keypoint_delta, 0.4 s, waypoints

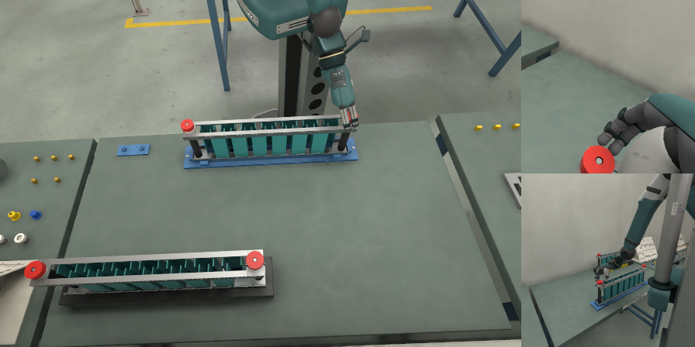R 206 612 527, 33 94 -1, -3 0 -100, 45, tips 14 17 124, 24 77 125, 7 77 125. Base. Camera 773, -4 86 50, 100 4 0

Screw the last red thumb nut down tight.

R500494500499500495500500504t500500500i500499500m500499500 B500500500
